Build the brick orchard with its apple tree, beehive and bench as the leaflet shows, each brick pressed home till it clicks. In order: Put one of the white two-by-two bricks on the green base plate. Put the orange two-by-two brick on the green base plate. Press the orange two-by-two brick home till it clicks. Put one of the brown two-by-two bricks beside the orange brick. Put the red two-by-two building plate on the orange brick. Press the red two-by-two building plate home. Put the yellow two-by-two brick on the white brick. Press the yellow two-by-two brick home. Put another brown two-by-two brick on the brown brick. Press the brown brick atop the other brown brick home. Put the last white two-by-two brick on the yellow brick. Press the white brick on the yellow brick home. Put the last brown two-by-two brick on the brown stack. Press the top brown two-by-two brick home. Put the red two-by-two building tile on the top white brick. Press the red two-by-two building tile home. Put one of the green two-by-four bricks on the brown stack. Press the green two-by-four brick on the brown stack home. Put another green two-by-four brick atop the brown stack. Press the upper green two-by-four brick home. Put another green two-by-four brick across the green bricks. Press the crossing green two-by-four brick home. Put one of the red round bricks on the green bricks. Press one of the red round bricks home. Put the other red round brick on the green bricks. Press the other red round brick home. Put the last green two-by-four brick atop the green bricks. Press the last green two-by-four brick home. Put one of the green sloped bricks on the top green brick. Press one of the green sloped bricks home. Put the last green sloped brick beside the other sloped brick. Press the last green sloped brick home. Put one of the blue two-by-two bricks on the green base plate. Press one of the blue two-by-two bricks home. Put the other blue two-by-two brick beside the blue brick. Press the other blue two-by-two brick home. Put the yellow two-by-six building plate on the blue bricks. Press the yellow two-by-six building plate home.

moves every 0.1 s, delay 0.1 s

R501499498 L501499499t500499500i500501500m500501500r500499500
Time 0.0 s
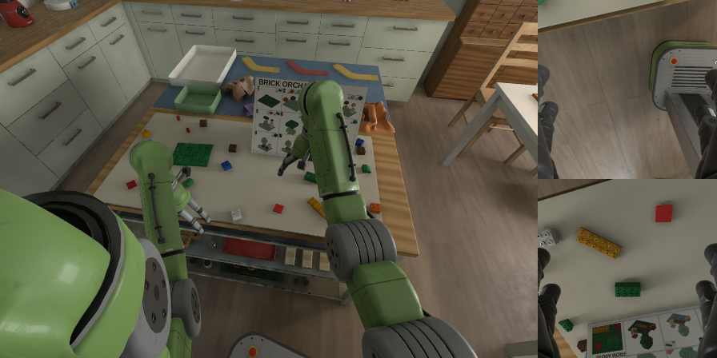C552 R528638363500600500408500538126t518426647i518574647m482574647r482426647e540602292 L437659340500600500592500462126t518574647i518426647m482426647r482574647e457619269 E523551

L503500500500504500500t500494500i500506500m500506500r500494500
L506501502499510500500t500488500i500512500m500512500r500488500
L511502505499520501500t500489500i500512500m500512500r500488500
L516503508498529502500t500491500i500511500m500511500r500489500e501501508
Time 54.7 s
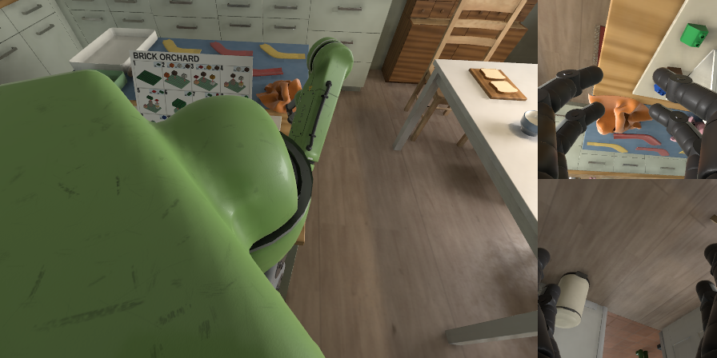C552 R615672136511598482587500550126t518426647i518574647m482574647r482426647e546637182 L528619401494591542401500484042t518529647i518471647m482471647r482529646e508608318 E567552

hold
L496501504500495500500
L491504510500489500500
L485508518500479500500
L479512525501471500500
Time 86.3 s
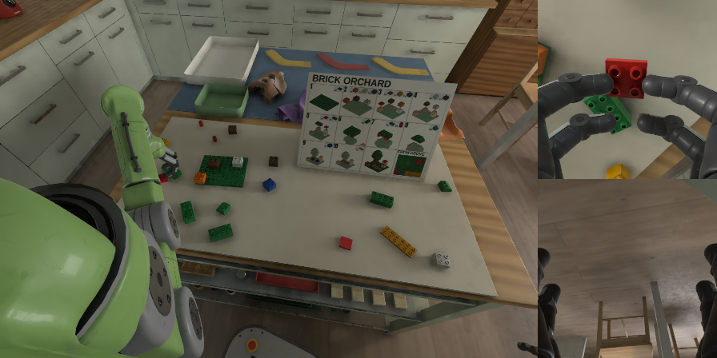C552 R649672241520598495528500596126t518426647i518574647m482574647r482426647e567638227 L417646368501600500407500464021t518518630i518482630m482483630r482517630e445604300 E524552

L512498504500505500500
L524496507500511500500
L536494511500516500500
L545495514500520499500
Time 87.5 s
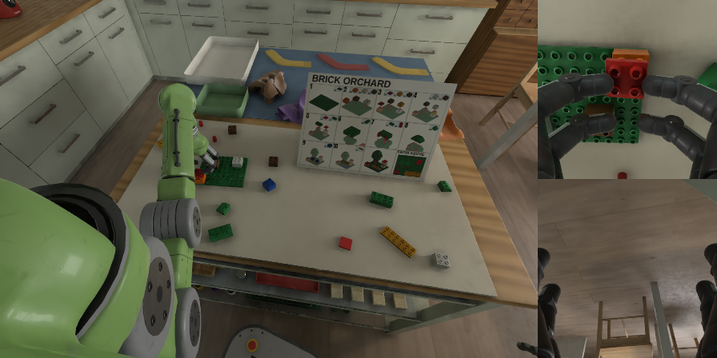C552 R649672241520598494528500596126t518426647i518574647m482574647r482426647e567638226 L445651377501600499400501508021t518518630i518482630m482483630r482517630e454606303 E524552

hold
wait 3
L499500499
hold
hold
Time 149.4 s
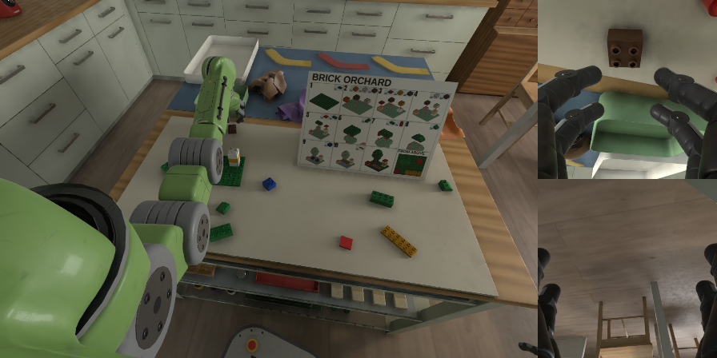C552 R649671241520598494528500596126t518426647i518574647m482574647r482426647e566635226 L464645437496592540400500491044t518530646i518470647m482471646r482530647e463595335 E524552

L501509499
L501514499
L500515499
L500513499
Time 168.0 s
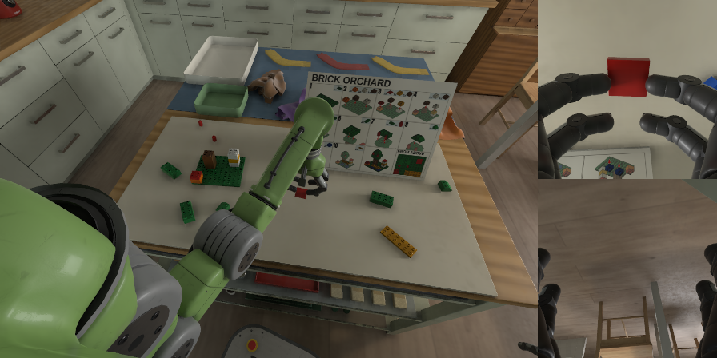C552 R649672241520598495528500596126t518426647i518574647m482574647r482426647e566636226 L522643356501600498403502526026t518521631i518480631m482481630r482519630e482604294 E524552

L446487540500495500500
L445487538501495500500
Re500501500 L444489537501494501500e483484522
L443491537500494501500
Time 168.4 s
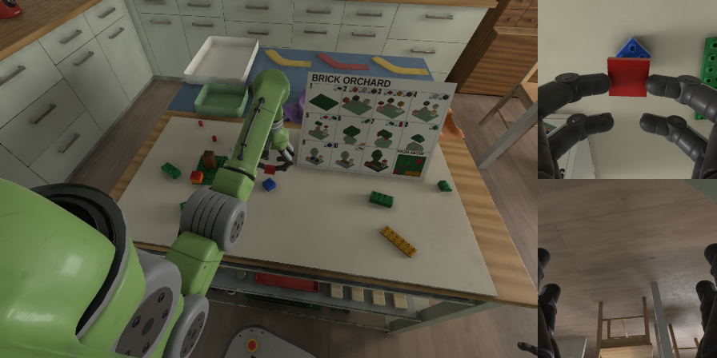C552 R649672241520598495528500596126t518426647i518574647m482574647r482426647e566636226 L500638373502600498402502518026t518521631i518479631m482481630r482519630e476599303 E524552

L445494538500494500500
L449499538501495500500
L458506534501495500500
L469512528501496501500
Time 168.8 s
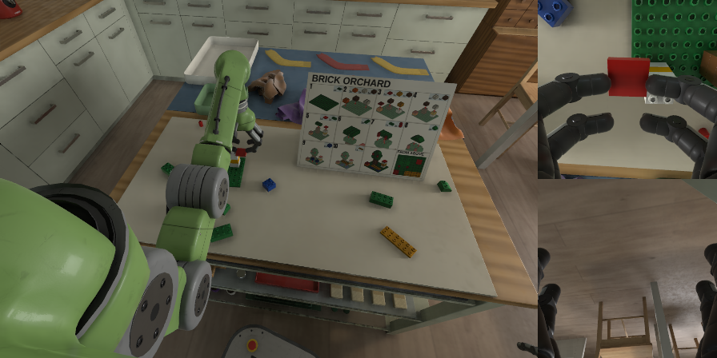C552 R649672241520598495528500596126t518426647i518574647m482574647r482426647e566637226 L476638391502600497400502509026t518521631i518480631m482481630r482519630e466593318 E524552

L483513516
L494511506
L500506501
L501502499
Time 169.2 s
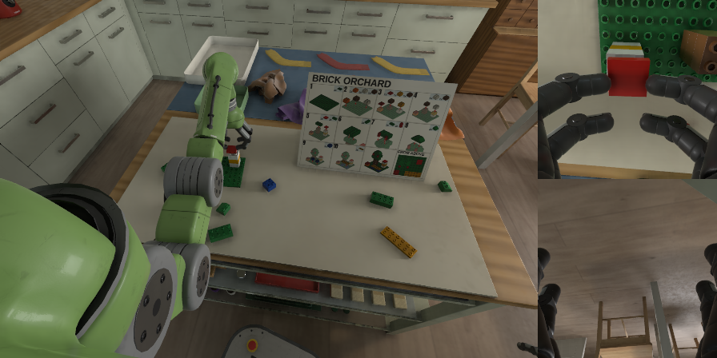C552 R649672241520598494528500596126t518426647i518574647m482574647r482426647e566637226 L471642395501600497400502508026t518521631i518480631m482481630r482519630e464595322 E524552

hold
L500500499
hold
hold
hold
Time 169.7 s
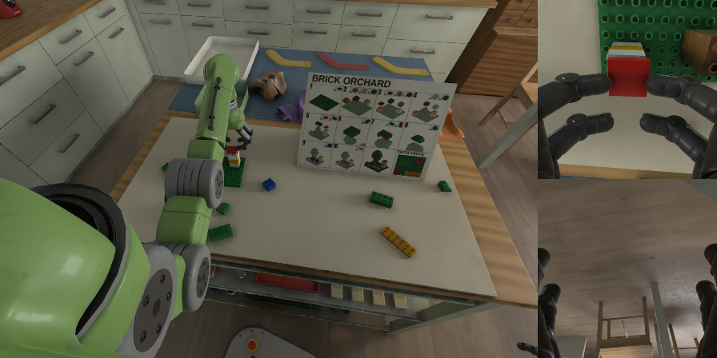C552 R649672241520598494528500596126t518426647i518574647m482574647r482426647e566637226 L471643395501600498400501508026t518521631i518480631m482481630r482519630e465596321 E524552

L501499499
hold
L500499499
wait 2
L500500498502500499500
L500500498504501499500
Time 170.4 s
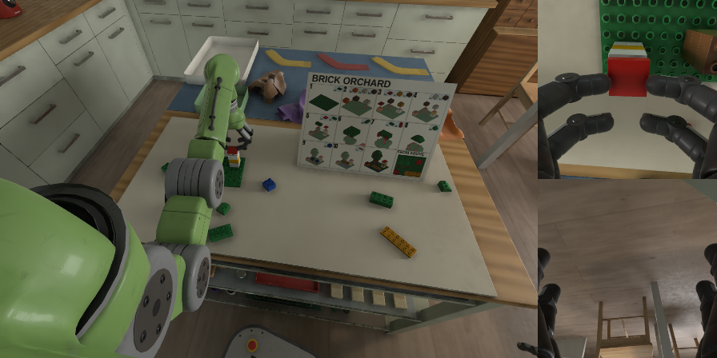C552 R649672241520598494528500596126t518426647i518574647m482574647r482426647e566637226 L471643395501600498400501508026t518521631i518480631m482481630r482519630e465596321 E524552

L500501498
L500502499
hold
hold
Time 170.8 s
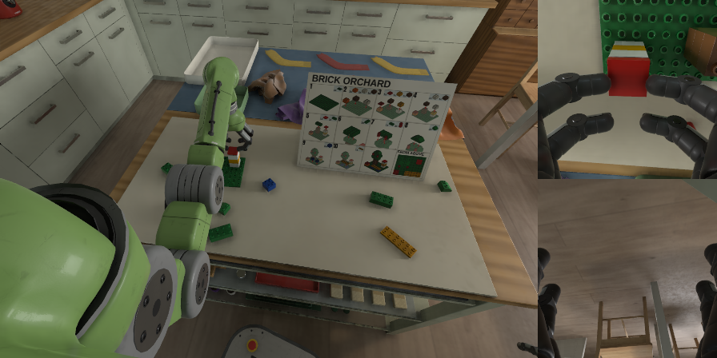C552 R649672241520598495528500596126t518426647i518574647m482574647r482426647e566637226 L472643395502600501400502509026t518521631i518479631m482481630r482519630e465598320 E524552

L499500499
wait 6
L499500499i500501499
Lt500500501i500501500
Lt500501500i500499500m500499500r500501500
Lt500502500i500498500m500498500r500502500
Lt500503500i500497500m500497500r500503500
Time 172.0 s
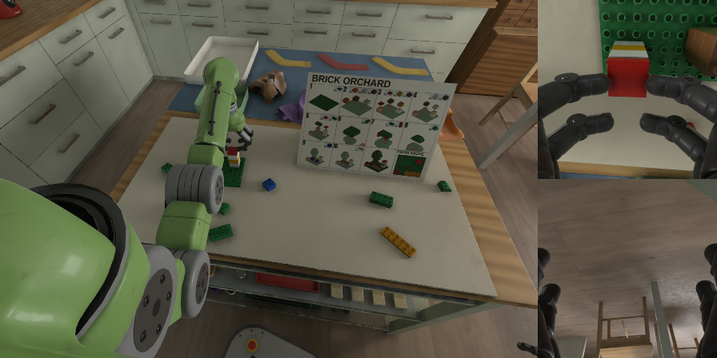C552 R649672241520598494528500596126t518426647i518574647m482574647r482426647e566637226 L471643395502600501400502509027t518521631i518479631m482481630r482519630e464598320 E524552

Lt500504500i500496500m500496500r500504500
Lt500507500i500493500m500492500r500508500
Lm500493501
Lt500503500
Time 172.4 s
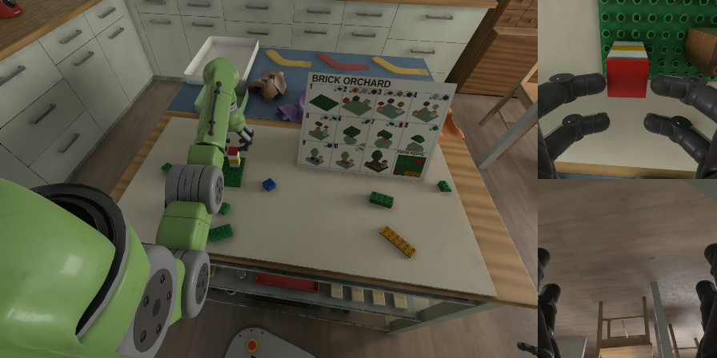C552 R649672241520598494528500596126t518426647i518574647m482574647r482426647e566637226 L471644395502600501400502509036t518526631i518475631m482476630r482524630e464598319 E524552

hold
L499499499
L499497499m500499500
L499495499
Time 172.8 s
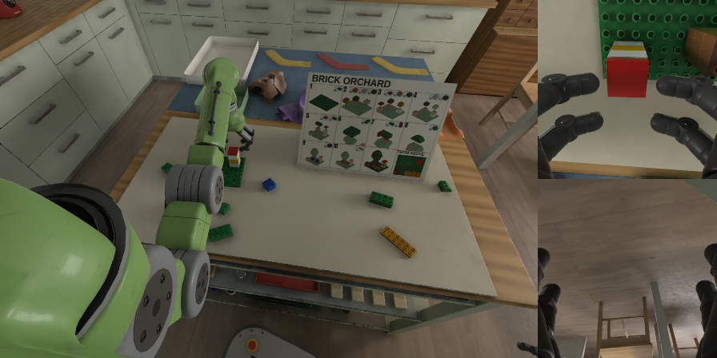C552 R649672241520598494528500596126t518426647i518574647m482574647r482426647e566637226 L471643395502600501400502509043t518529631i518471631m482472631r482528630e464598320 E524552

L500494499
L500494498500499500500t500494500i500505500m500505500r500495500
L499496498500499501500
L499498498499499502500i500505500m500505500
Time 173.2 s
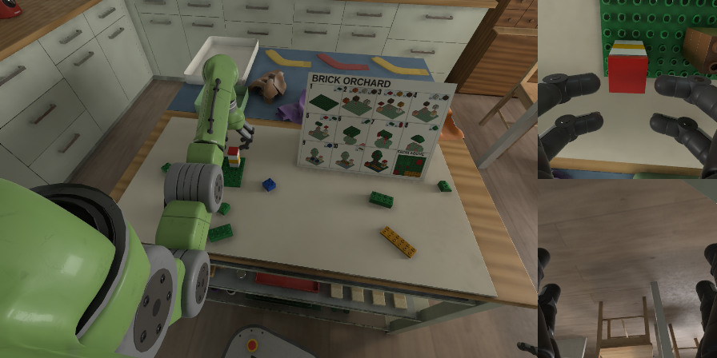C552 R649672241520598494528500596126t518426647i518574647m482574647r482426647e566637226 L471641395501600501400501508035t519525631i518474631m482474631r482525630e464597319 E524552

Lt500498500i500504500m500504500r500497500
hold
Lt500502499i500502499m500502499
Lt500499499i500506498m500505498r500494498
Lt500497500i500505500m500505500r500496500
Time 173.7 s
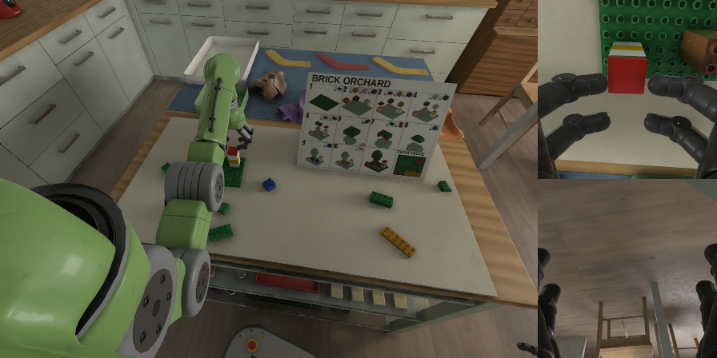C552 R649672241520598494528500596126t518426647i518574647m482574647r482426647e566637226 L471641395500600500400500507030t518524630i518478630m482478630r482522630e465596320 E524552

Lt500496501r500496501
Lt500496501i500504501m500504501r500497501
Lt500496500i500505500m500504500r500496500
Lt500496500i500505500m500505500r500495500
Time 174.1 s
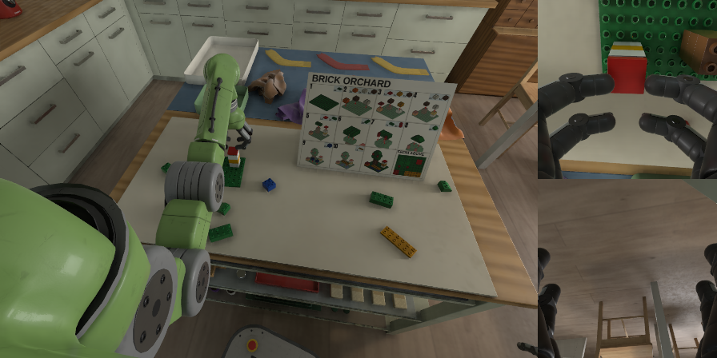C552 R649672241520598494528500596126t518426647i518574647m482574647r482426647e566637226 L471641395500600500400500507021t519520631i518483631m482483630r482518631e465596320 E524552

Lt500496500i500505500m500505500r500495500
Lt500496500i500505500m500505500r500495500
Lt500496500i500505500m500505500r500495500
Lt500496500i500505500m500505500r500495500
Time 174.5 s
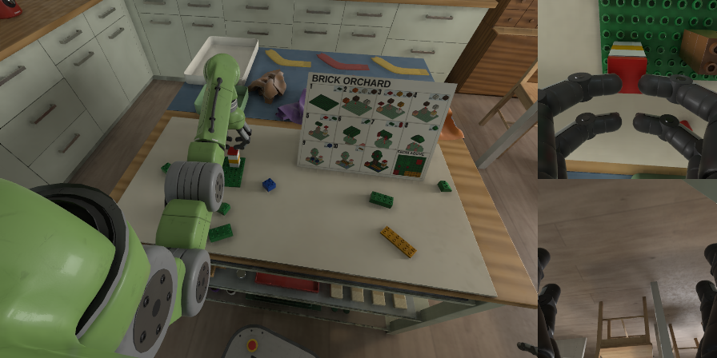C552 R649672241520598494528500596126t518426647i518574647m482574647r482426647e566637226 L471641395500600500400500507010t519515631i518489631m482489630r482512630e465596320 E524552

Lt500496500i500505500m500505500r500495500
Lt500496500i500504500m500504500r500495500
Lt500495500i500503500m500503500r500496500
Lt500495500
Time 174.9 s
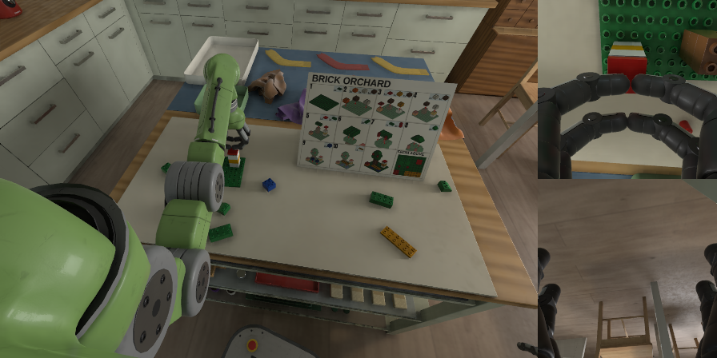C552 R649672241520598494528500596126t518426647i518574647m482574647r482426647e566637226 L471641395500600500400500507000t519509631i518495631m482494631r482507631e465596320 E524552

L500501499t500499499i500502499m500502499r500498499
L500503499t500498498i500506497m500506497r500494497
L499505499t500496496i500508495m500509495r500491495
L499507499t500495497
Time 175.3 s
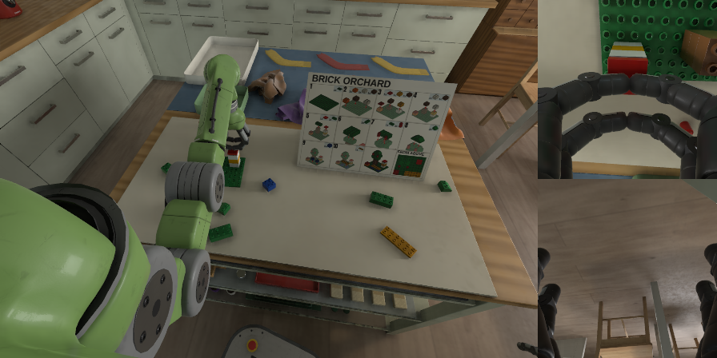C552 R649672241520598494528500596126t518426647i518574647m482574647r482426647e566637226 L471642395500600500400500507000t519508631i518495631m482494631r482506631e465597320 E524552

L499507499
L500509499
L500510499
hold
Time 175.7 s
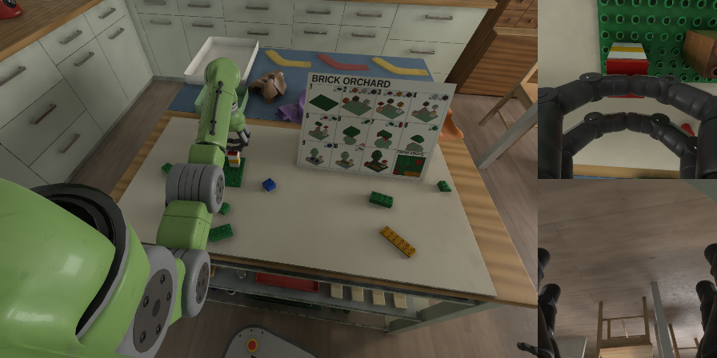C552 R649672241520598495528500596126t518426647i518574647m482574647r482426647e566637227 L471644396500600500400500507000t519507629i518496629m482494631r482506631e465598321 E524552

hold
L499500499t500495498i500509496m500511494r500490494
L499495499t500494497i500510495m500512493r500489493
L499492499r500488493
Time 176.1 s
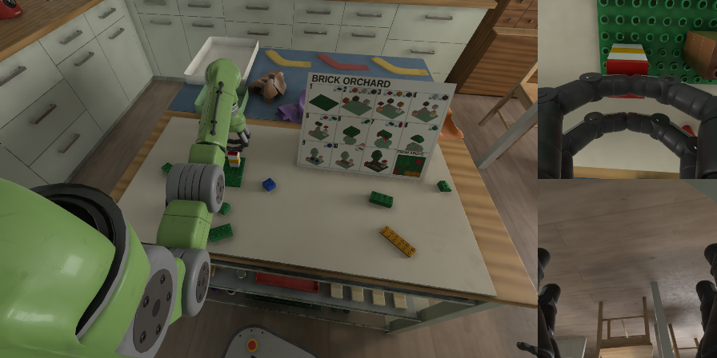C552 R649672241520598494528500596126t518426647i518574647m482574647r482426647e566637226 L471644395500600500400500507000t519507630i518496630m482495631r482506631e465597320 E524552

L500490499
L499486498
L500482498
L500484499
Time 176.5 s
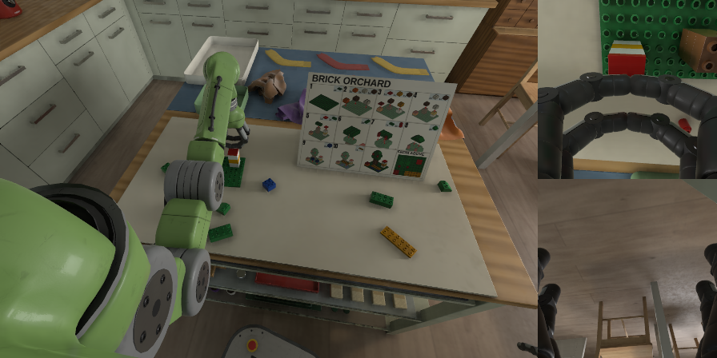C552 R649672241520598495528500596126t518426647i518574647m482574647r482426647e566637226 L471638395500600500400500507000t519507630i518496630m482495631r482506631e465594320 E524552

L500488499i500510494
L499494499
hold
L499499499
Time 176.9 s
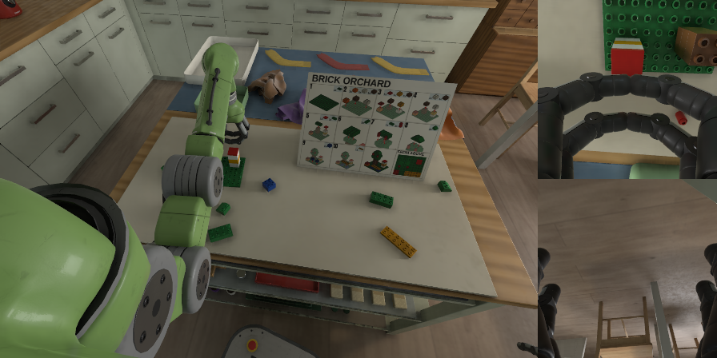C552 R649672241520598494528500596126t518426647i518574647m482574647r482426647e566637226 L471635395500600500400500507000t519507630i518496630m482495631r482506631e465592320 E524552

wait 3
Lt500496500i500507498m500509496r500491496
Lt500509510i500492511m500494509r500506509
Lt500537519i500462520m500464519r500536519
Lt500555515i500438515m500445516r500549517
Lt500550506i500440505m500445506r500553507
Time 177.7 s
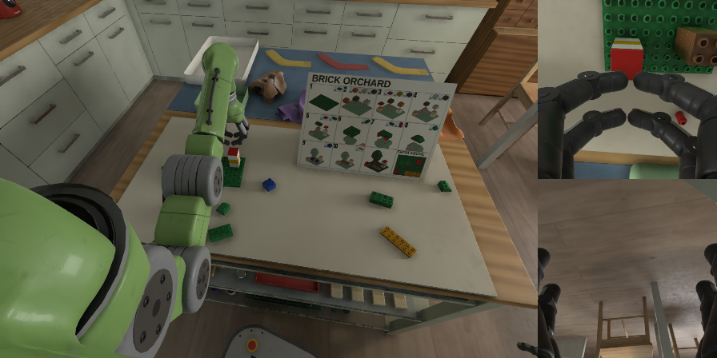C552 R649672241520598494528500596126t518426647i518574647m482574647r482426647e566637226 L471635395500600500400500507038t519530646i518476647m482476647r482524647e465592320 E524552

Lt500530499m500465498r500535498
Lt500513498m500480496r500523495
Lt500507498
hold
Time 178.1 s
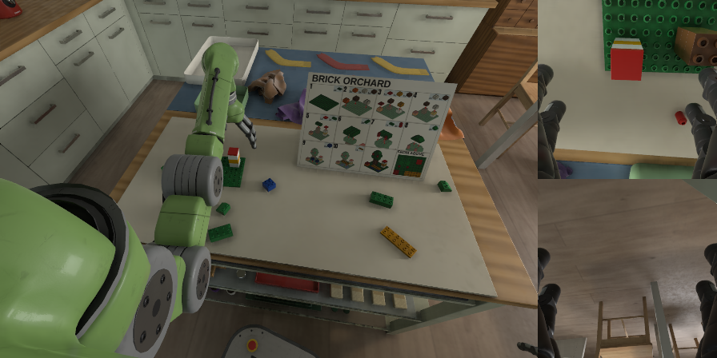C552 R649672241520598494528500596126t518426647i518574647m482574647r482426647e566637226 L471635395500600500400500507126t519571648i518427647m482429648r482570648e465592320 E524552

hold
Lr500501500
L497498498500499500500t500491500i500505500m500505500r500494500
L492497497500497500500t500487500i500511500m500511500r500488500
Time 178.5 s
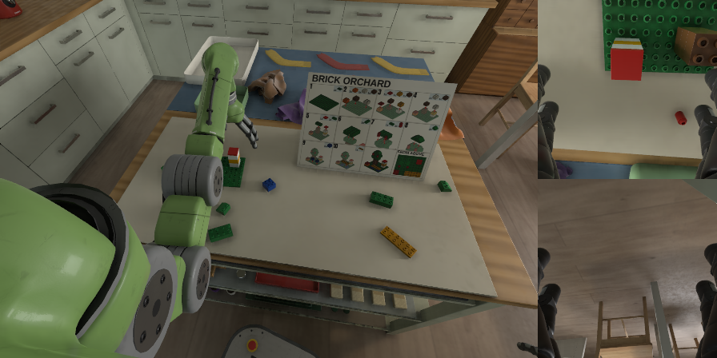C552 R649672241520598494528500596126t518426647i518574647m482574647r482426647e566637226 L471635395500600500400500507126t519574646i518426647m482426647r482574646e465592320 E524552

L481495495500492500500t500488500i500511500m500511500r500488500
L468491492500486500500t500492499i500510499m500510499r500489499
L456489490500481500500t500495500i500510499m500510499r500488500e481498495
Re501502500 L448488489500477500500t500496500i500511500m500511500r500488500e478495494
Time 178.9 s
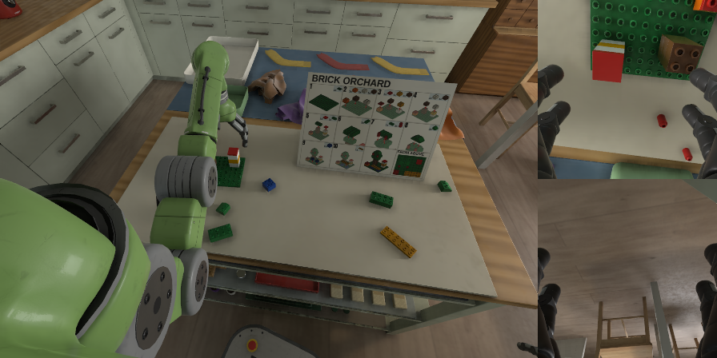C552 R649672241520598494528500596126t518426647i518574647m482574647r482426647e566637226 L461632393500600500400500492102t519559646i518441647m482440647r482558646e459591318 E524552

L444493489500473500500t500495500i500512500m500512500r500487500
L443499489500471500500t500494500i500512500m500512500r500488500
L445511487499471500500t500493500i500512500m500512500r500488500
L448520485500471500500t500492500i500512500m500512500r500488500
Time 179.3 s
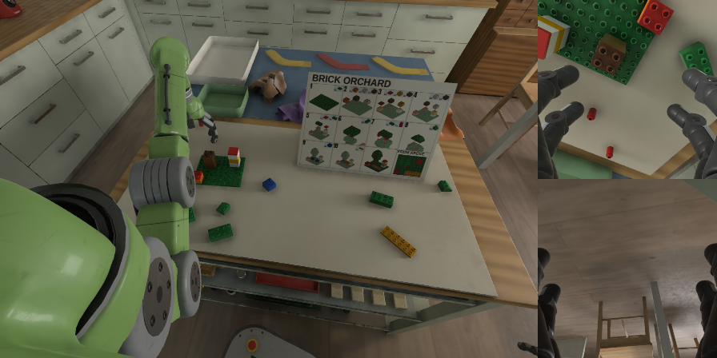C552 R649672241520598495528500596126t518426647i518574647m482574647r482426647e567637226 L438631388501600501411501454082t519552647i518455647m482455647r482543646e449589314 E524552

L454528484500473501500t500491500i500512500m500512500r500488500
L463532485500477501500t500491500i500510500m500510500r500495500
L475529488500482501500t500491500i500505500m500505500r500496500
L486521492500488501500t500489500i500503500m500503500r500498500
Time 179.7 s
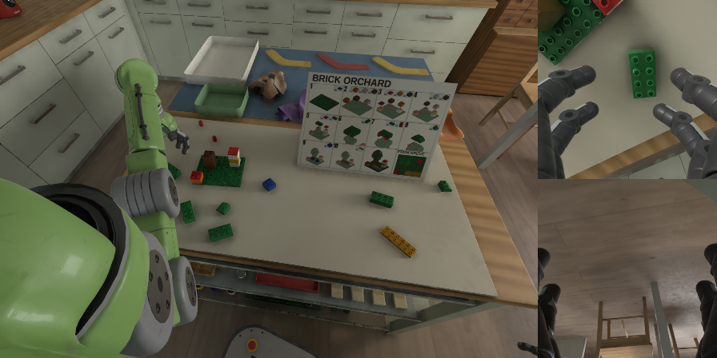C552 R649672241520598495528500596126t518426647i518574647m482574647r482426647e567637226 L422641383501600500432500427060t519543647i518467647m482466647r482532647e444594311 E524552

L494512496500494500500t500498500i500504500m500504500r500496500
Lt500496499i500511498m500511498r500490498
Lt500496500i500501500m500501500r500499500
Li500503499m500503499r500497499
